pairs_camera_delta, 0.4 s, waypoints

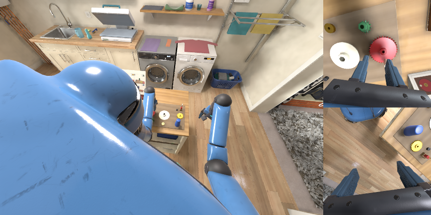R 303 93 721, 0 56 83, -67 -61 41, 94. L -84 7 962, 1 57 83, -85 -43 30, 42. Base. Camera 886, 0 -56 -83

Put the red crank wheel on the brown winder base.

R: position x=+0 y=+0 z=+1 | L: position x=-20 y=+7 z=+7 rotation rx=+0.1 ry=-2.6 rz=-3.5 | base forward=+0 left=+0 turn_left=+0.0
